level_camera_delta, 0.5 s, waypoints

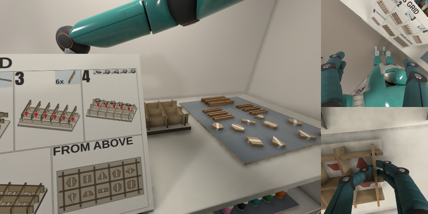R -250 205 340, -10 100 -1, -98 -10 -17, 0, tips 0 -8 145, 12 8 147, -12 9 146. L -273 -189 -41, 0 100 0, 70 0 72, 126, tips 0 75 145, 12 -74 147, -12 -74 147. Base. Head -46 25. Camera 265, 0 42 91, 100 0 0

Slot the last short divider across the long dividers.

R500508500500500500500t500522488i500480490m500482491 L500500500 E500500
